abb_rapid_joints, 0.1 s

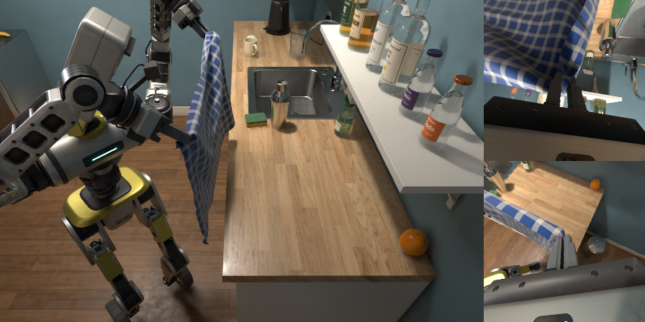R joints 126 17 -74 77 -61 76 -11, 411 76 1371, 25 66 -71, 97 -16 19, 2. L joints 81 144 -5 104 124 -115 18, 49 460 1368, 62 33 -71, -49 87 -3, 12. Torso joints 433. Camera 859 -202 1775, -52 52 -68, 71 71 0
T_ROB_R: MoveAbsJ [126.5,16.9,-73.6,77.2,-60.9,75.9,-10.6], vmax, fine, tool0;
T_ROB_R: g_MoveTo 2.2;
T_ROB_L: MoveAbsJ [80.5,143.6,-5.2,103.8,124.3,-115.0,18.3], vmax, fine, tool0;
T_ROB_L: g_MoveTo 12.0;
Set_torso [433.0];

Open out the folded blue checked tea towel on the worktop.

T_ROB_R: MoveAbsJ [126.4,16.9,-73.4,76.8,-61.0,76.3,-10.8], vmax, fine, tool0;
T_ROB_R: g_MoveTo 0.0;
T_ROB_L: MoveAbsJ [80.3,143.7,-5.0,103.5,124.4,-114.9,18.2], vmax, fine, tool0;
T_ROB_L: g_MoveTo 6.3;
Set_torso [409.0];
